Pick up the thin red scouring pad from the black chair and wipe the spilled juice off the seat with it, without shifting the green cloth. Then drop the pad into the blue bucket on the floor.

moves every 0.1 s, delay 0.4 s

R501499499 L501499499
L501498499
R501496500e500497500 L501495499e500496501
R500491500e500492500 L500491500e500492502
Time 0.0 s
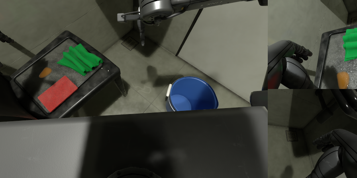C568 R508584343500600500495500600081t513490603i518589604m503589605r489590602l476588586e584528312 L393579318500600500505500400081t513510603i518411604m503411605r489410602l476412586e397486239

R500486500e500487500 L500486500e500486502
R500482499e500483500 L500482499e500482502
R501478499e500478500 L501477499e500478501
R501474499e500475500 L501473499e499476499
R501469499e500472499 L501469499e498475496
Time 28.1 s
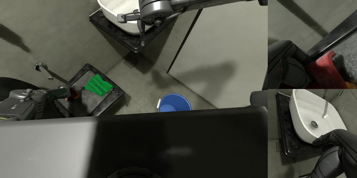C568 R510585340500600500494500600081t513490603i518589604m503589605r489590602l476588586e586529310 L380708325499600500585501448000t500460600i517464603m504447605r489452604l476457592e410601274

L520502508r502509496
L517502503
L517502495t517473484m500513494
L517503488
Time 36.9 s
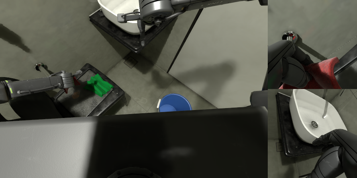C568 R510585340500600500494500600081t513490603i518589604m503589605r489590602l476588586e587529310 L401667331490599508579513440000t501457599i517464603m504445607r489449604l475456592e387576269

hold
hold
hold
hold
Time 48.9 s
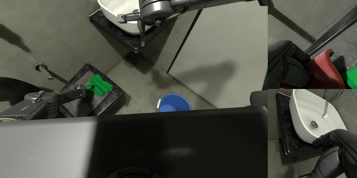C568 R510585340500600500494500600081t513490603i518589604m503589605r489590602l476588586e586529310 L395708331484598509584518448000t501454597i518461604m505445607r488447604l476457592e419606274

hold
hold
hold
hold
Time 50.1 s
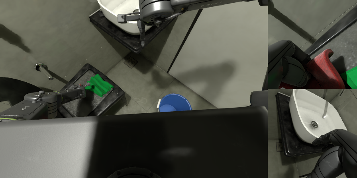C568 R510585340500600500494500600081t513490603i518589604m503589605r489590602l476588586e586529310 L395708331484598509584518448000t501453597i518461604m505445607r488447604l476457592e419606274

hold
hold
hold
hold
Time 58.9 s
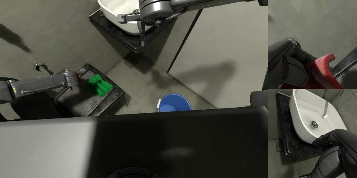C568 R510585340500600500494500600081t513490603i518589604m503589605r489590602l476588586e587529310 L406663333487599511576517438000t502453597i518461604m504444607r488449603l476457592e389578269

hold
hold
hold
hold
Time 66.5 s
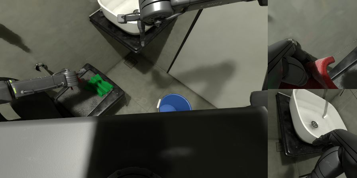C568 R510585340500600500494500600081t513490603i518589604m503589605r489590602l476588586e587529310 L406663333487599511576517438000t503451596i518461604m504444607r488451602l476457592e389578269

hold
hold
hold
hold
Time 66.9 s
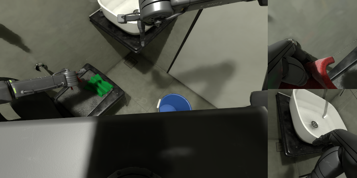C568 R510585340500600500494500600081t513490603i518589604m503589605r489590602l476588586e587529310 L406663333487599511576517438000t503451596i518461604m504443607r488451602l476457592e389578269

hold
hold
hold
hold
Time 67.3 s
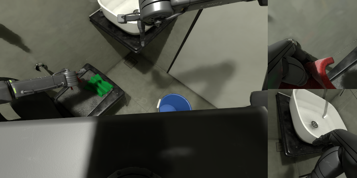C568 R510585340500600500494500600081t513490603i518589604m503589605r489590602l476588586e587529310 L406663333487599511576517438000t502450596i518461604m504443607r488451603l476457592e389578269

hold
hold
hold
hold
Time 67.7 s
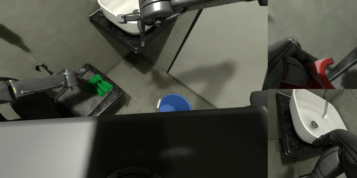C568 R510585340500600500494500600081t513490603i518589604m503589605r489590602l476588586e587529310 L406663333487599511576517438000t502450596i518462604m504443607r488451603l476457592e389578269

hold
hold
hold
hold
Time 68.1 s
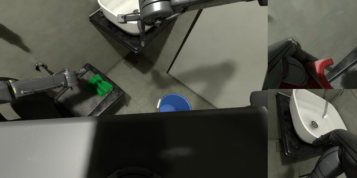C568 R510585340500600500494500600081t513490603i518589604m503589605r489590602l476588586e587529310 L406663333487599511576517438000t502450596i518462604m504443607r488451603l476457592e389578269

hold
hold
hold
hold
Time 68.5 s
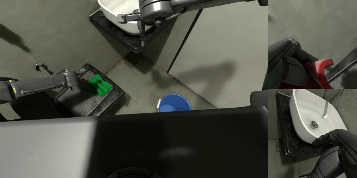C568 R510585340500600500494500600081t513490603i518589604m503589605r489590602l476588586e587529310 L406663333487599511576517438000t502450596i518462604m504443607r488451603l476457592e389578269

hold
hold
hold
hold
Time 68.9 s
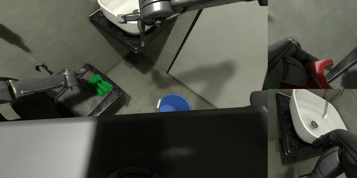C568 R510585340500600500494500600081t513490603i518589604m503589605r489590602l476588586e587529310 L406663333487599511576517438000t502450596i518462604m504443607r488451603l476457592e389578269

hold
hold
Lt514484490
hold
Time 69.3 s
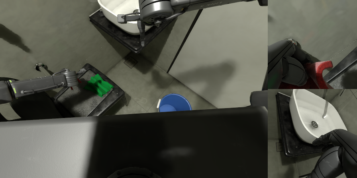C568 R510585340500600500494500600081t513490603i518589604m503589605r489590602l476588586e587529310 L406663333487599511576517438000t502450596i518463603m504443607r488450603l476457592e389578269

hold
hold
hold
hold
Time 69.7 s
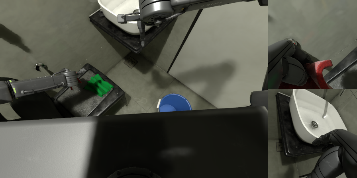C568 R510585340500600500494500600081t513490603i518589604m503589605r489590602l476588586e587529310 L406663333487599511576517438000t502450595i518463603m504443607r488450603l476457592e389578269

hold
hold
hold
hold
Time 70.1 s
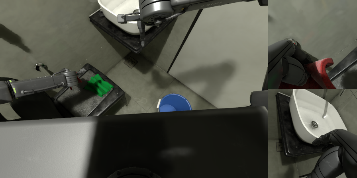C568 R510585340500600500494500600081t513490603i518589604m503589605r489590602l476588586e587529310 L406663333487599511576517438000t502450595i518463603m504443607r488450603l476457592e389578269

hold
hold
hold
hold
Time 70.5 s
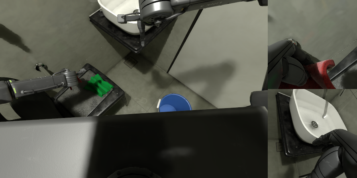C568 R510585340500600500494500600081t513490603i518589604m503589605r489590602l476588586e587529310 L406663333487599511576517438000t502450595i518463603m504443607r488450603l476457592e389578269

hold
hold
hold
hold
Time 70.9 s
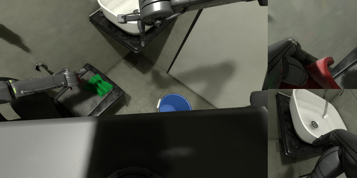C568 R510585340500600500494500600081t513490603i518589604m503589605r489590602l476588586e587529310 L406663333487599511576517438000t502450595i518464603m504443607r488450603l476457592e389578269

hold
hold
hold
hold
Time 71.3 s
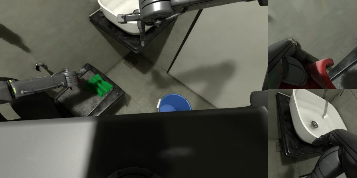C568 R510585340500600500494500600081t513490603i518589604m503589605r489590602l476588586e587529310 L406663333487599511576517438000t502450595i518464603m504443607r488450603l476457592e389578269

hold
hold
hold
hold
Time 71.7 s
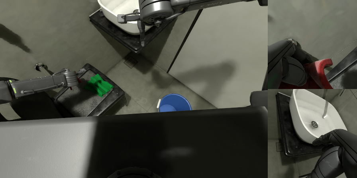C568 R510585340500600500494500600081t513490603i518589604m503589605r489590602l476588586e587529310 L406663333487599511576517438000t502450595i517464603m504443607r488450603l476457592e389578269

hold
hold
hold
hold
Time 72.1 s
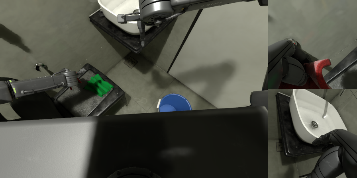C568 R510585340500600500494500600081t513490603i518589604m503589605r489590602l476588586e587529310 L406663333487599511576517438000t502450595i517464603m504443607r488450603l476457592e389578269

hold
hold
hold
hold
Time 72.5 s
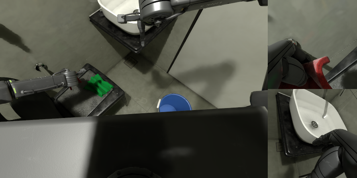C568 R510585340500600500494500600081t513490603i518589604m503589605r489590602l476588586e587529310 L406663333487599511576517438000t502450595i517464603m504443607r488450603l476457592e389578269

hold
hold
hold
hold
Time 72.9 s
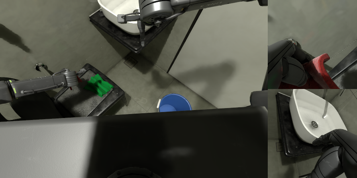C568 R510585340500600500494500600081t513490603i518589604m503589605r489590602l476588586e587529310 L406663333487599511576517438000t501450595i517464603m504444607r488450603l476457592e389578269

hold
hold
hold
hold
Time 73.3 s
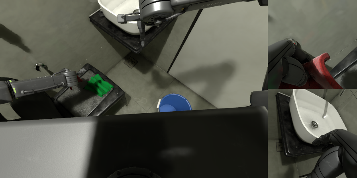C568 R510585340500600500494500600081t513490603i518589604m503589605r489590602l476588586e587529310 L406663333487599511576517438000t501450595i517464603m504444607r488450603l476457592e389578269

hold
hold
hold
hold
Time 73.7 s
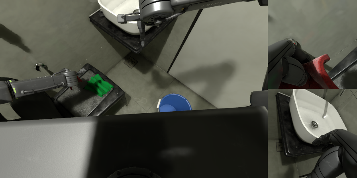C568 R510585340500600500494500600081t513490603i518589604m503589605r489590602l476588586e587529310 L406663333487599511576517438000t501450595i517464603m504444607r488450603l476457592e389578269

hold
R510498500501500500500e507495495 L509493502501504500500
R521496500e516488488 L518487504502508500500
R534493500502500500500e529479478 L530478507503513499500
